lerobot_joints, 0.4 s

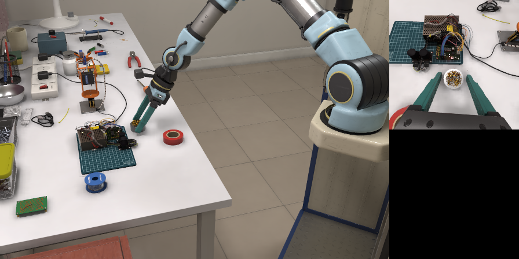R joints 123 54 36 105 161 -7 -37, 186 -747 20, 35 -40 -85, -76 -65 0, 61. Torso joints 605. Camera 1126 -53 685, -76 -40 -51, -47 89 0
{"j1.pos": 122.6, "j2.pos": 54.4, "j3.pos": 35.7, "j4.pos": 105.1, "j5.pos": 160.9, "j6.pos": -7.0, "j7.pos": -36.7, "grip.pos": 77, "t1.pos": 604.8}

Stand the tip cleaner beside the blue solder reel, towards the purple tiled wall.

{"j1.pos": 122.5, "j2.pos": 54.3, "j3.pos": 35.7, "j4.pos": 105.1, "j5.pos": 160.8, "j6.pos": -7.0, "j7.pos": -36.6, "grip.pos": 44, "t1.pos": 604.8}
